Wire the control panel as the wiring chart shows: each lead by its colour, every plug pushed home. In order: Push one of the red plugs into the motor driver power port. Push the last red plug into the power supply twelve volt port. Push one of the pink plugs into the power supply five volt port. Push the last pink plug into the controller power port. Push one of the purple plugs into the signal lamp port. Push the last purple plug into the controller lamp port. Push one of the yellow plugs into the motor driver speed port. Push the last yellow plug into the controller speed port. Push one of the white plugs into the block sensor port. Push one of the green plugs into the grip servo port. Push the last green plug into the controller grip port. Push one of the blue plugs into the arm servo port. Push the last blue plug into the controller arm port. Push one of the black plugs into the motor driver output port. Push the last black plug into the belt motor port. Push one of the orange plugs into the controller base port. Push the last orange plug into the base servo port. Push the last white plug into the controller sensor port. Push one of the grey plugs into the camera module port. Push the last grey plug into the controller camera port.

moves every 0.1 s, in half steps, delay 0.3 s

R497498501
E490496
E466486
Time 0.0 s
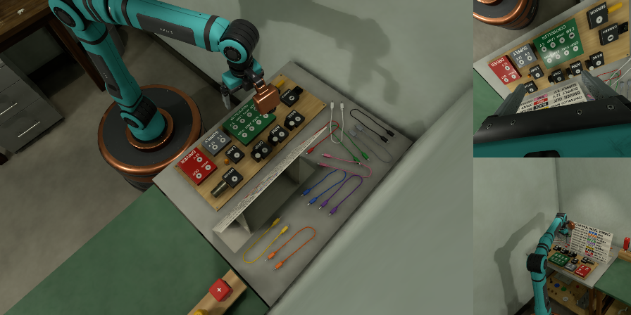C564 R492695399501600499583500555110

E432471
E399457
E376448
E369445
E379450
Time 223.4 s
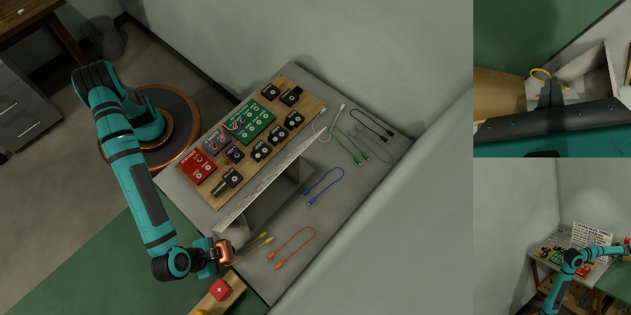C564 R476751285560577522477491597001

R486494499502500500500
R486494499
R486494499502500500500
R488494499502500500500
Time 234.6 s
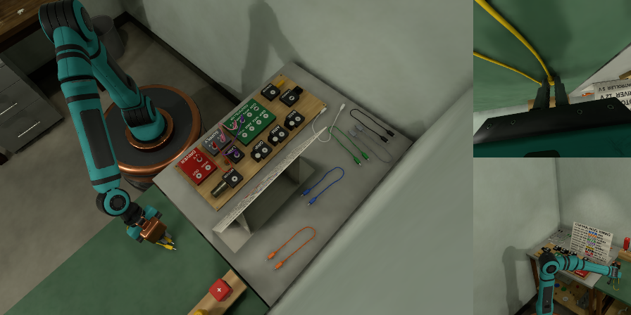C564 R423755297557574463555500584011

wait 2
R501496502
R501494502
R501490502
R499484503
R499480503
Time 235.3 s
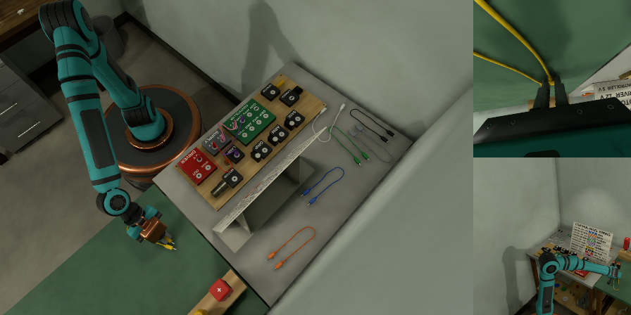C564 R423755297557574463555500584011

R499476503
R498474501
R500472500
R501472502
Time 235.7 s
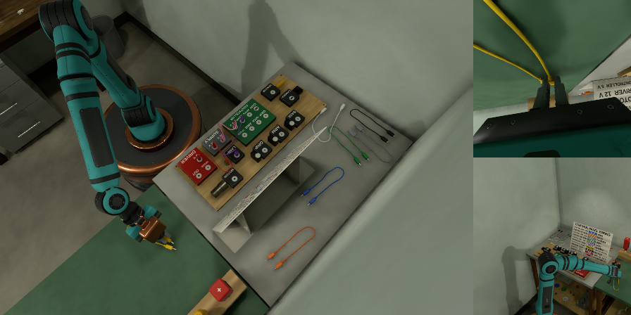C564 R423753297557574463554500584011

R502472503503502498500
R503472508507504496500
R505474511513506494500
R509474518518508491500
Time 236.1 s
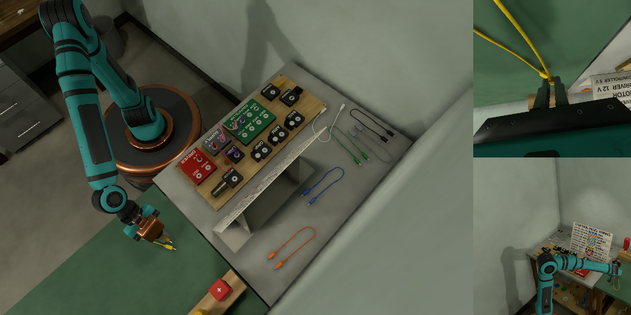C564 R423749297557574463555500584011

R513472523524510489500
R515470528530512486500
R517470530533512488500
R517472532534512489500
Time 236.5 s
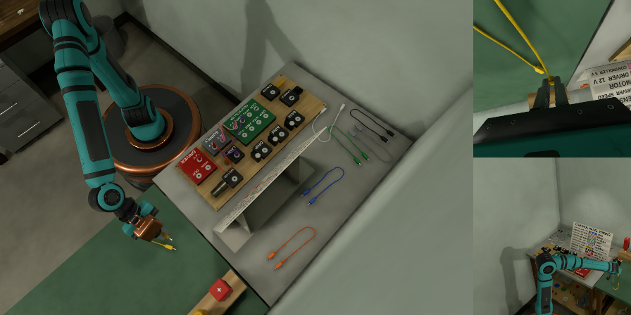C564 R424744299559574467558490581011

R518470532532512489500
R516470534533514490500
R517470533534514491500
R515470533536514494500
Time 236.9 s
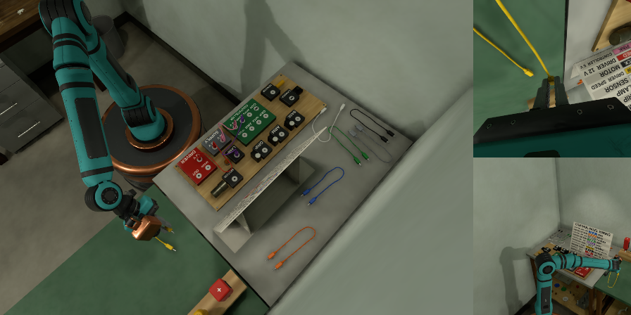C564 R427739304562575478563470572011

R516470532535512495500
R516470533535514497500
R516474534537514496500
R518476533536514499500
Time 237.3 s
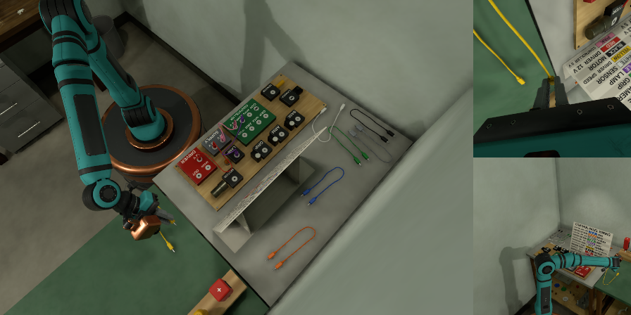C564 R430735309564575487566454559011

R517480533534514499500
R518486536534514501500
R518492539535514502500
R517498540536512503500
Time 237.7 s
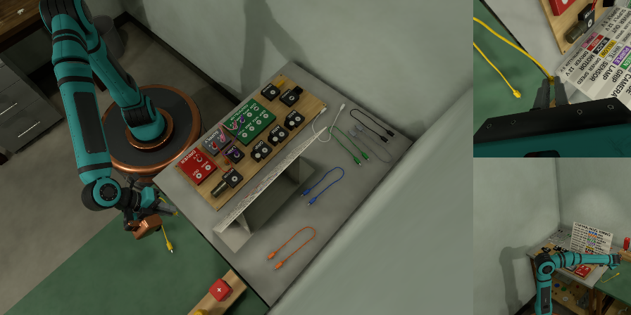C564 R433730316565576500570440539011

R517502540537514505500
R517504542536514506500
R516504540533512507500
R510502528522508505500
